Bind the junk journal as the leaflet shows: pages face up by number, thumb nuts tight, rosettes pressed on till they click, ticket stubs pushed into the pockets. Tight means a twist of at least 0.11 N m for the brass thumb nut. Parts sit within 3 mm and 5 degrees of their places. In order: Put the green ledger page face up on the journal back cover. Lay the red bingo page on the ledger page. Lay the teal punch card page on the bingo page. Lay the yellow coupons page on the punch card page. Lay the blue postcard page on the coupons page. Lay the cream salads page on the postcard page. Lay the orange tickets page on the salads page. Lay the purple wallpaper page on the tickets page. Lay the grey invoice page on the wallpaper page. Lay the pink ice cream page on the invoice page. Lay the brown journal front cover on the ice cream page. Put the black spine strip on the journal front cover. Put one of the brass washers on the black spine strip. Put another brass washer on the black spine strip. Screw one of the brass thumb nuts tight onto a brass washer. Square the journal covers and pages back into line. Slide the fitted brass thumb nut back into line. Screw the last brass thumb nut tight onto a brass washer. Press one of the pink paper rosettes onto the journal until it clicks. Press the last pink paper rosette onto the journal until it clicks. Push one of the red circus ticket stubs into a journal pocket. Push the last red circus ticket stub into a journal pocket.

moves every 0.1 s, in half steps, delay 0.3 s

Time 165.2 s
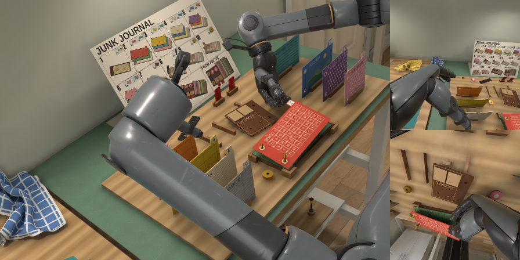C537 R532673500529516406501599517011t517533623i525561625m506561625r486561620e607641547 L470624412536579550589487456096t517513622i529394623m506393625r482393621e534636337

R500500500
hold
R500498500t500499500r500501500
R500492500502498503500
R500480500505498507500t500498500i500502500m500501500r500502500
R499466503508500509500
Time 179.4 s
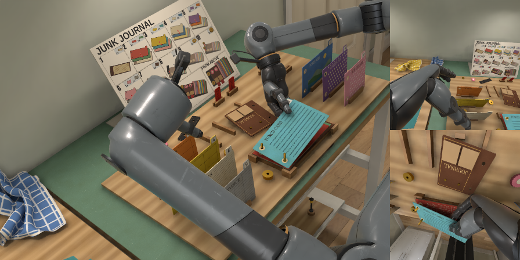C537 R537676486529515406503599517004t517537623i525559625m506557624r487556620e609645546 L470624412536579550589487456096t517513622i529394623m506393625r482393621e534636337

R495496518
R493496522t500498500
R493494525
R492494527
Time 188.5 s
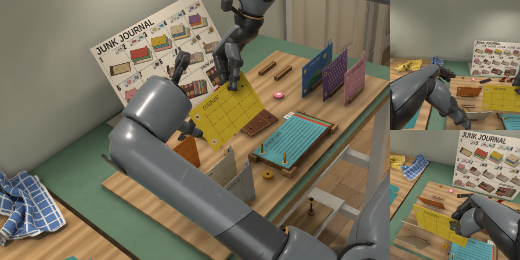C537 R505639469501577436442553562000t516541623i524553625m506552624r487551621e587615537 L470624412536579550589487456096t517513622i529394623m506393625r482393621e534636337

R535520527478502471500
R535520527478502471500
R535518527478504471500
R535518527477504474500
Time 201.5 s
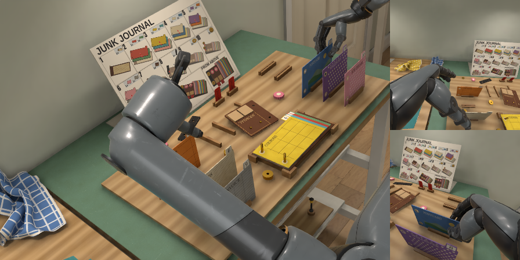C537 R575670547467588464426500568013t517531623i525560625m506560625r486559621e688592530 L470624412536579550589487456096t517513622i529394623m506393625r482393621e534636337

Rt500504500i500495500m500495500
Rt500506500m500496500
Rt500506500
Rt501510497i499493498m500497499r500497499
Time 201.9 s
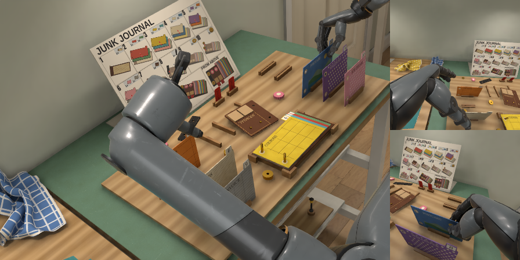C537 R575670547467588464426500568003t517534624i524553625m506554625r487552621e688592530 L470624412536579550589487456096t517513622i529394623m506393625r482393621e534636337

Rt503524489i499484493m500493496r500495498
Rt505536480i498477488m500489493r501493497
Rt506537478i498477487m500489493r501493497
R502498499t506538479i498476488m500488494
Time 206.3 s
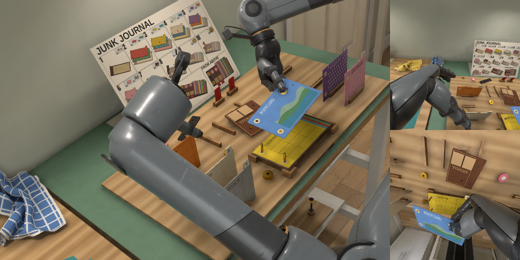C537 R534661485530518406503598520000t517539623i524550625m506550624r487549621e605622549 L470624412536579550589487456096t517513622i529394623m506393625r482393621e534636337

R503524498
R502518499
R500510500
R500504500
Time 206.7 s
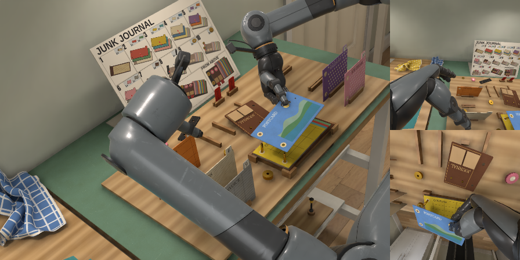C537 R535669484530518406503598520000t517539623i524550625m506550624r487549621e605625549 L470624412536579550589487456096t517513622i529394623m506393625r482393621e534636337

hold
hold
R501502502501500497500
hold
R500506500498500497500
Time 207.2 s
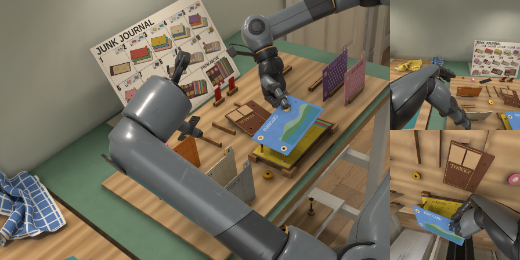C537 R535670484530518406503598520000t517539623i524550625m506550624r487549621e605626549 L470624412536579550589487456096t517513622i529394623m506393625r482393621e534636337

R500508500498500497500
R502510499499500496500
R501510502499500496500
R501508502499500496500
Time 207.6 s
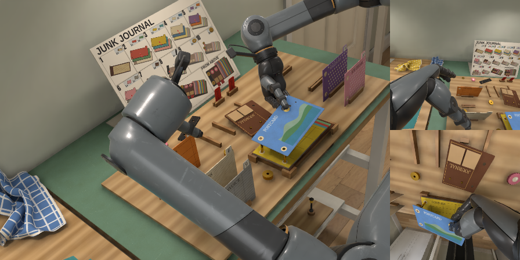C537 R535671484530517406505598519000t517539623i524550625m506550624r487549621e605627549 L470624412536579550589487456096t517513622i529394623m506393625r482393621e534636337

R500504500
hold
R500500500
hold
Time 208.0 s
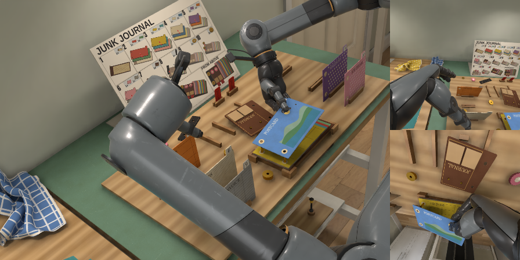C537 R535673484531515406508598519000t517539623i524550625m506550624r487549621e604628548 L470624412536579550589487456096t517513622i529394623m506393625r482393621e534636337

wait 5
R500502500
R500506500t507538479i498475487r500496498
R500508500
R500506500
R501506502
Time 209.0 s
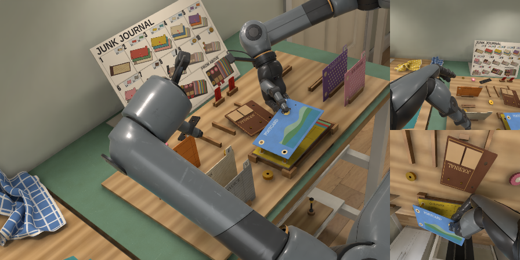C537 R535673484531516406508598519000t517539623i524550625m506550624r487549621e604628548 L470624412536579550589487456096t517513622i529394623m506393625r482393621e534636337

R501508502
R500508500
R500506500
R500504500
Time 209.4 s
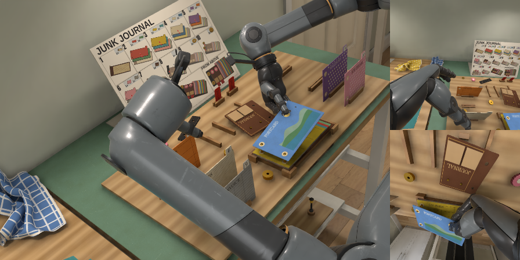C537 R535675484530516406508598519000t517539623i524550625m506550624r487549621e604629548 L470624412536579550589487456096t517513622i529394623m506393625r482393621e534636337

R502504499
hold
R500500500
hold
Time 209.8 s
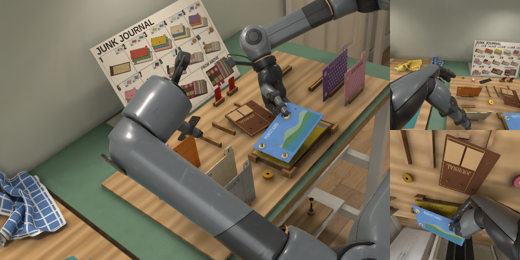C537 R535676484531516406508598519000t517539623i524550625m506550624r487549621e604629548 L470624412536579550589487456096t517513622i529394623m506393625r482393621e534636337

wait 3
Rt505530486i498481491m500493496r500498499
Rt502511497i499493498m500497499r500499500
Rt500499500i500501500m500501500r500501500
Rt500499500r500501500
Rt500499499i500502500m500502499r500502500
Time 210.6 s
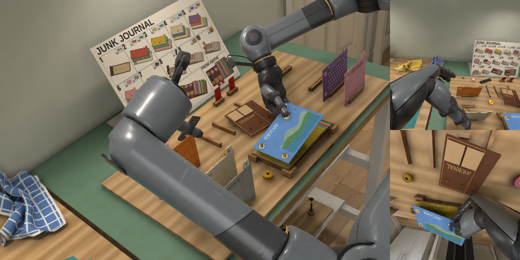C537 R535676484531516406508598519000t517538623i524550625m506550624r487549621e604629548 L470624412536579550589487456096t517513622i529394623m506393625r482393621e534636337

Rt500500499i500505501m500503500r500503500
Rt500498499i501509501m500506500r499506500
Ri501508499m500506501r499507500
Rt500499500i501510498
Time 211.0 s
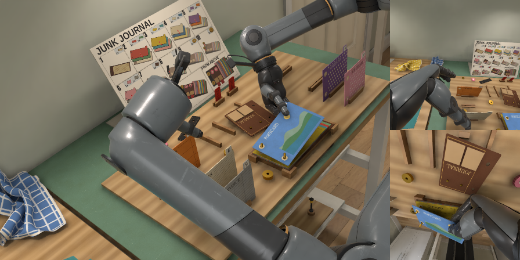C537 R535676484531516406508598519000t517534624i524550625m506552624r487551621e604629548 L470624412536579550589487456096t517513622i529394623m506393625r482393621e534636337

Rt500501501i501506499
Rt500500501m500503500r500503500
R499500503t500501500i500501501m500504500
R499500506t500499500m500505500r500503500
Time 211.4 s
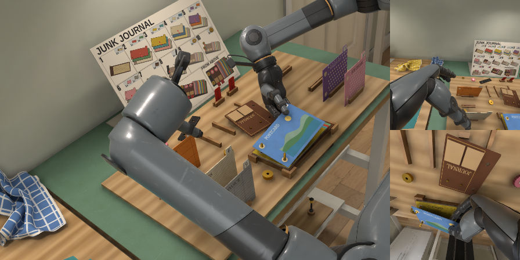C537 R535676484531516406508598519009t517533623i525559624m506557624r486558621e604629548 L470624412536579550589487456096t517513622i529394623m506393625r482393621e534636337

R496498512
R495498518t500499500m500505501
R491498523i500501500
R491496526
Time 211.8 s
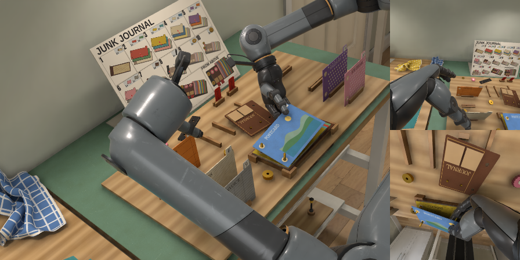C537 R535676485531516406508598519011t517533624i525560625m506560624r486561621e604629548 L471624412536579550589487456096t517513622i529394623m506393625r482393621e534636337

R492496527
R489494527m500499500e494490499
R491494526m500498500
R492494527
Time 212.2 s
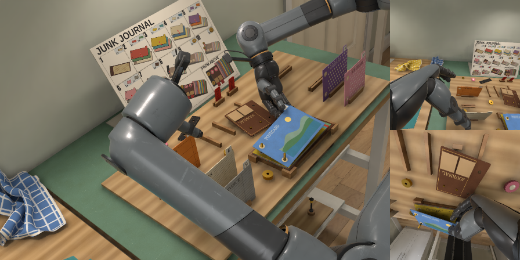C537 R533675491530516406508598519013t517532624i525561625m506563625r486561621e603628548 L470624412536579550589487456096t517513622i529394623m506393625r482393621e534636337

R491494526
R493496522
R496498515 L500500500
R497498509
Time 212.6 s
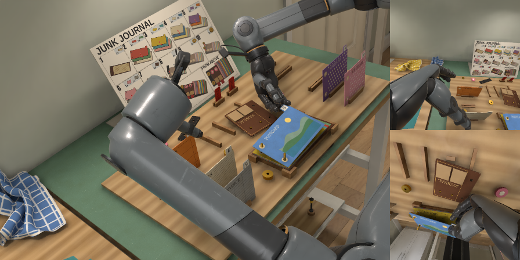C537 R531674497530516406508598519012t517533624i525561625m506561625r486561621e602627547 L470624412536579550589487456096t517513622i529394623m506393625r482393621e534636337

hold
hold
hold
R500494500501500502500
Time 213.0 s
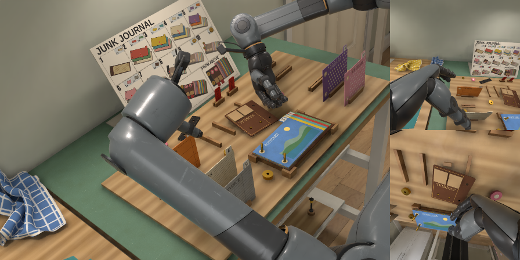C537 R530673499531516406508598519012t517533624i525561625m506561625r486561621e601627547 L470624412536579550589487456096t517513622i529394623m506393625r482393621e534636337

R500486500503500505500t500499500i500501500m500501500r500501500
R500472500506498508500
R498460501508498512500t500497500i500502500m500502500r500503500
R494448499511498516500i500502500m500502500
R494442495515498519500i500502500m500502500
